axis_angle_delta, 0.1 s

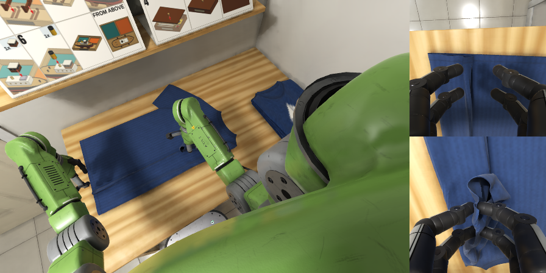R 429 -169 893, 0 0 -100, 98 -19 0, 0, tips 18 -9 144, 18 6 143, -18 7 143, -18 -7 144. L 509 276 910, -9 0 -100, 99 -6 -9, 38, tips 19 27 146, 18 -27 147, -18 -27 146, -18 27 146. Base. Camera 88 -32 1662, 40 -24 -89, -51 -86 0

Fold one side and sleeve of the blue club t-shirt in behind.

right position: 1.5 -0.8 0.2; rotation: 0.00 0.05 -1.00 2.8; thumb: 0.0 2.2 -1.3; index: 0.0 -3.1 -2.0; middle: 0.0 -3.2 -2.0; ring: 0.0 3.1 -2.0
left position: 0.0 0.0 0.0; gripper: 3.8; thumb: 0.0 0.0 0.0; index: 0.0 0.0 0.0; middle: 0.0 0.0 0.0; ring: 0.0 0.0 0.0
base: 0.0 0.0 0.0
